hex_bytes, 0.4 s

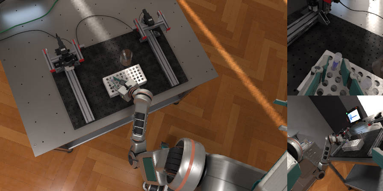R 757 950 204, -96 7 27, 27 39 88, 144. L -12 1204 422, -57 61 55, 70 0 72, 28. Camera 1300, 13 95 27, 99 -13 0

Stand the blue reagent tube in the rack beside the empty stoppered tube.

800800800800800800003800800800800800800F06
